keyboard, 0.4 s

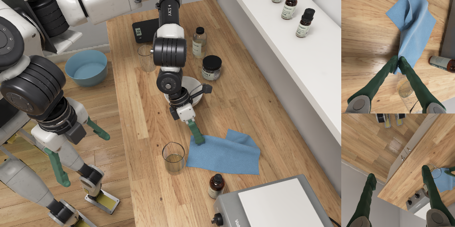R -240 554 293, 0 100 0, 53 0 85, 124. L 47 785 473, 34 89 -30, 17 -37 -91, 2. Camera 828, -5 80 60, 100 6 0

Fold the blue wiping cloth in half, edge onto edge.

L> a4 f15 w10 i2 x2
